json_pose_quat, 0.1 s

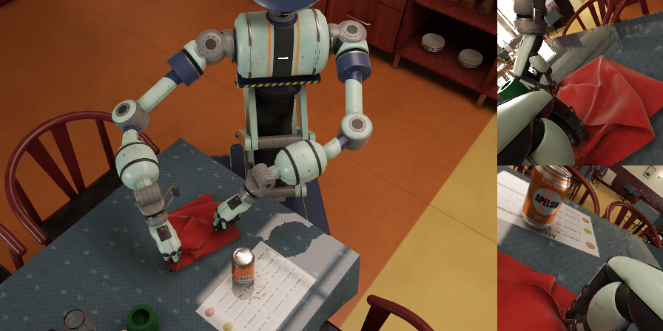R 630 -382 17, 0 1 -100, 93 38 0, 0, tips 15 40 125, 24 48 125, 7 50 126, -10 43 56. L 531 -216 16, 2 -4 -100, -37 93 -4, 30, tips 15 -26 124, 24 -70 126, 7 -71 126, -10 -40 66. Camera 1411 -251 1384, -63 7 -78, 10 99 1
{"right": {"position": [0.630, -0.382, 0.017], "rotation": [0.005, -0.557, -0.830, -0.004], "gripper": 0.000, "thumb": [0.015, 0.040, 0.125], "index": [0.024, 0.048, 0.125], "middle": [0.007, 0.050, 0.126], "ring": [-0.010, 0.043, 0.056]}, "left": {"position": [0.531, -0.216, 0.016], "rotation": [0.005, -0.187, 0.982, -0.021], "gripper": 0.030, "thumb": [0.015, -0.026, 0.124], "index": [0.024, -0.070, 0.126], "middle": [0.007, -0.071, 0.126], "ring": [-0.010, -0.040, 0.066]}}

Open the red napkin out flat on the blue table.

{"right": {"position": [0.630, -0.383, 0.014], "rotation": [0.007, -0.557, -0.830, -0.003], "thumb": [0.017, 0.057, 0.119], "index": [0.021, 0.040, 0.121], "middle": [0.006, 0.042, 0.121]}, "left": {"position": [0.525, -0.204, 0.012], "rotation": [0.005, -0.188, 0.982, -0.028], "gripper": 0.031, "thumb": [0.015, -0.024, 0.124], "index": [0.024, -0.069, 0.126], "ring": [-0.010, -0.040, 0.065]}}
